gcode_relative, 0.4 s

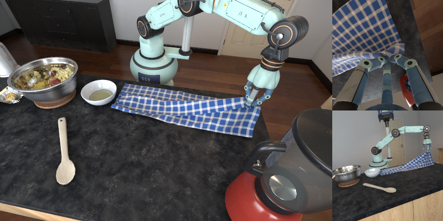R 441 494 156, 1 1 -100, 87 49 2, 0, tips 0 -6 147, 8 6 147, -6 2 147. Camera 944 243 570, -69 -9 -72, -17 99 3

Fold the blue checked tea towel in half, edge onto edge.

G91 G1 X-70.8 Y26.7 Z-16.3 A-0.3 B0.6 C-7.7 S36.3
